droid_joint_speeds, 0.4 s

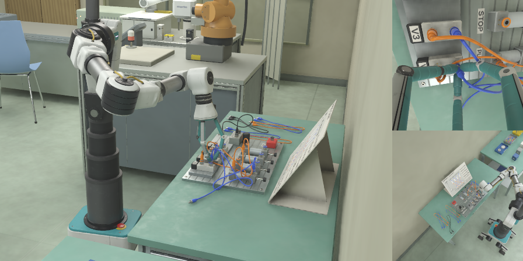R joints 74 55 -87 130 62 -92 115, 504 -221 75, 17 -12 -98, 74 -64 21, 5, tips 0 -6 196, 8 6 199, -10 6 198. Torso joints 343. Base. Camera 731 -1800 787, -17 92 -36, 98 19 3

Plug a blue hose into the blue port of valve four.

[0.00, 0.00, 0.00, 0.00, 0.00, 0.00, 0.00, 0.90, 0.000, 0.000, 0.000, 0.000, 0.000, 0.000, 0.000, 0.000, 0.000, 0.000, 0.000, 0.000, 0.000]
